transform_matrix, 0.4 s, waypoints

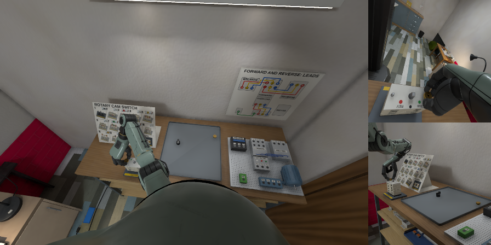R 396 427 111, 0 0 -100, -92 40 0, 15, tips 19 40 148, 31 74 150, 7 74 150, -13 50 69. Base. Camera 103 16 952, 60 13 -79, 21 -98 0
matrix: -0.397 -0.918 -0.003 0.396 -0.918 0.397 -0.001 0.427 0.002 0.003 -1.000 0.111; gripper: 0.015; thumb: 0.019 0.040 0.148; index: 0.031 0.074 0.150; middle: 0.007 0.074 0.150; ring: -0.013 0.050 0.069
base: 0.000 0.000 0.000

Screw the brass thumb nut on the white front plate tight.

matrix: -0.593 -0.805 -0.005 0.396 -0.805 0.593 -0.003 0.426 0.005 0.002 -1.000 0.111; gripper: 0.001; thumb: 0.021 0.053 0.144; index: 0.030 0.067 0.148; middle: 0.007 0.068 0.147; ring: -0.013 0.051 0.068
